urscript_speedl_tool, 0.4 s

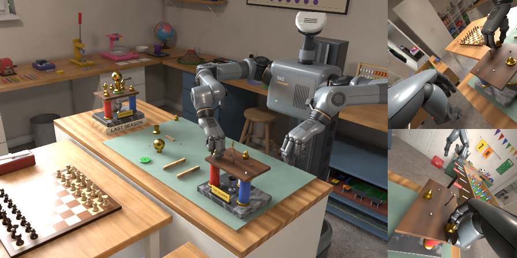R 94 623 1188, 0 100 -1, 40 -1 -92, 16, tips 16 30 123, 25 65 125, 6 60 124, -13 41 62. L 337 547 1020, 0 100 0, 89 0 47, 35, tips 17 -21 123, 26 -72 124, 6 -72 124, -13 -40 66. Base. Camera 799, 1 40 91, 100 -2 0

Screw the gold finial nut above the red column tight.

speedl(in_tool([-0.001, -0.002, 0.000, 0.01, -0.04, 1.62]), a=5) # right
rq_move(252) # right
set_thumb([0.003, -0.003, 0.000]) # right
set_index([0.000, -0.003, -0.001]) # right
set_middle([0.000, 0.000, 0.000]) # right
set_ring([0.000, 0.003, -0.009]) # right
speedl(in_tool([0.000, 0.000, 0.000, 0.00, 0.00, 0.00]), a=5) # left
rq_move(163) # left
set_thumb([0.000, 0.000, 0.000]) # left
set_index([0.000, 0.000, 0.000]) # left
set_middle([0.000, 0.000, 0.000]) # left
set_ring([0.000, 0.000, 0.000]) # left
set_base([0.000, 0.000, 0.000])
